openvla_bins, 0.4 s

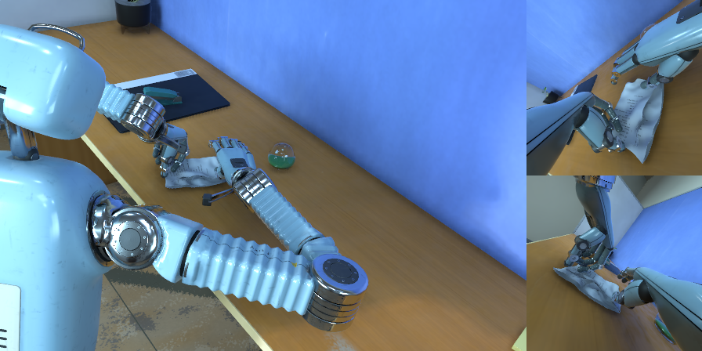R -102 10 1258, -21 59 78, -20 -81 56, 66, tips 23 109 109, 27 188 108, 6 196 114, -16 189 107, -38 171 86. L -224 -21 1258, -26 84 47, -29 40 -87, 8, tips 16 -63 127, 24 -95 126, 5 -79 114, -11 -78 110, -23 -80 98. Camera 750, 9 -81 -58

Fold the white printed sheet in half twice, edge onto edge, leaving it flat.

127 134 134 128 128 128 157 128 128 128 128 128 128 128 128 128 128 128 128 128 127 129 128 128 128 128 128 128 21 128 128 128 128 128 128 128 128 128 128 128 128 128 128 128
